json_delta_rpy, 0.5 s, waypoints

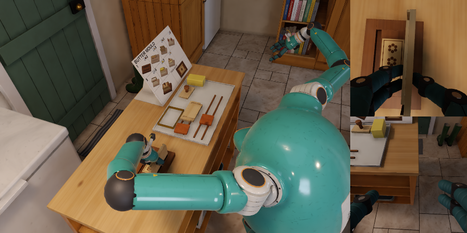R 296 -742 997, 69 17 -70, 25 -97 1, 86, tips 0 -52 146, 12 50 147, -12 51 147. L 462 145 917, 7 -37 -93, -98 -18 0, 6, tips 0 11 145, 12 -12 146, -12 -12 146. Base. Camera -61 648 1855, 44 -57 -69, -83 -56 -7

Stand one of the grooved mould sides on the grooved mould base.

{"right": {"position": {"x": 0.9, "y": 1.0, "z": 0.7}, "grip": 0.69, "thumb": {"thumb_x": 0.0, "thumb_y": -0.8, "thumb_z": -0.2}, "index": {"index_x": 0.0, "index_y": -0.5, "index_z": -0.1}, "middle": {"middle_x": 0.0, "middle_y": 0.3, "middle_z": 0.2}}, "left": {"position": {"x": -1.7, "y": -1.1, "z": -8.0}, "rotation": {"roll": 2.1, "pitch": -1.4, "yaw": 0.5}, "grip": 0.00, "thumb": {"thumb_x": 0.0, "thumb_y": -25.1, "thumb_z": -14.1}, "index": {"index_x": 0.0, "index_y": 23.0, "index_z": -11.0}, "middle": {"middle_x": 0.0, "middle_y": 22.0, "middle_z": -10.2}}, "base": {"forward": 0.1, "left": -0.6, "turn_left": 0.0}}
